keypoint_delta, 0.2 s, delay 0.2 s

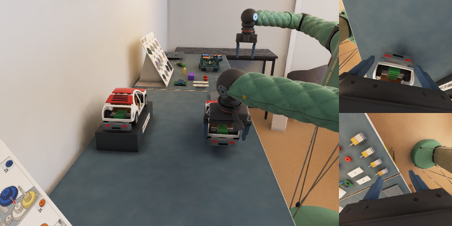R 424 307 1609, -4 99 -13, 94 0 -34, 71. L 180 411 826, 4 92 39, -100 0 10, 110. Camera 1336, 0 38 93, 100 -1 0

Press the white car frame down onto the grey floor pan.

R500500500 L501500500502500500502500499
